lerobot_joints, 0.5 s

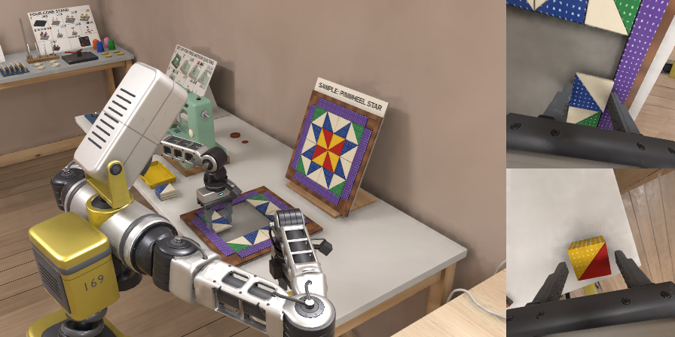R joints 78 82 -76 135 -90 93 76, 298 -297 828, 0 0 -100, -40 -92 1, 74. L joints 93 33 -96 106 -88 85 -29, 414 96 810, 0 0 -100, -98 20 0, 55. Torso joints 276. Base. Camera -389 -931 1658, 60 65 -46, 72 -70 -4
{"right_j1.pos": 78.0, "right_j2.pos": 82.1, "right_j3.pos": -75.8, "right_j4.pos": 135.3, "right_j5.pos": -89.5, "right_j6.pos": 93.1, "right_j7.pos": 76.4, "right_grip.pos": 67, "left_j1.pos": 93.2, "left_j2.pos": 32.5, "left_j3.pos": -96.0, "left_j4.pos": 105.6, "left_j5.pos": -88.3, "left_j6.pos": 84.9, "left_j7.pos": -28.8, "left_grip.pos": 50, "t1.pos": 276.2, "forward.pos": 0.0, "left.pos": 0.0, "turn_left.pos": 0.0}

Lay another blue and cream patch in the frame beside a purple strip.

{"right_j1.pos": 77.9, "right_j2.pos": 82.1, "right_j3.pos": -75.8, "right_j4.pos": 135.3, "right_j5.pos": -89.6, "right_j6.pos": 93.1, "right_j7.pos": 76.4, "right_grip.pos": 45, "left_j1.pos": 93.2, "left_j2.pos": 32.5, "left_j3.pos": -96.1, "left_j4.pos": 105.7, "left_j5.pos": -88.3, "left_j6.pos": 84.9, "left_j7.pos": -28.3, "left_grip.pos": 67, "t1.pos": 276.1, "forward.pos": 0.0, "left.pos": 0.1, "turn_left.pos": 0.0}
